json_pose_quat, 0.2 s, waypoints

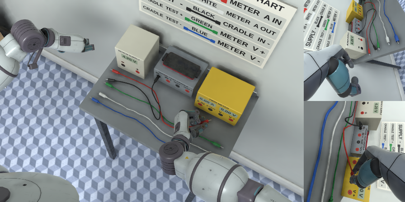R 666 -160 59, 66 -54 -52, 66 75 5, 0, tips 22 45 153, 24 71 155, 9 55 82. L 678 395 141, 43 24 -87, -49 87 0, 19, tips 24 -30 133, 26 -85 135, 9 -54 93. Base. Camera 156 -220 1290, 36 20 -91, 49 -87 0
{"right": {"position": [0.666, -0.160, 0.059], "rotation": [0.464, 0.317, 0.813, -0.153], "gripper": 0.000, "thumb": [0.022, 0.045, 0.153], "index": [0.024, 0.071, 0.155], "middle": [0.009, 0.055, 0.082]}, "left": {"position": [0.678, 0.395, 0.141], "rotation": [0.248, -0.245, 0.935, 0.066], "gripper": 0.019, "thumb": [0.024, -0.030, 0.133], "index": [0.026, -0.085, 0.135], "middle": [0.009, -0.054, 0.093]}, "base": [0.000, 0.000, 0.000]}

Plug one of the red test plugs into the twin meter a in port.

{"right": {"position": [0.668, -0.153, 0.057], "rotation": [0.468, 0.267, 0.834, -0.124], "thumb": [0.023, 0.051, 0.151], "index": [0.025, 0.065, 0.153], "middle": [0.009, 0.056, 0.081]}, "left": {"position": [0.678, 0.395, 0.140]}}
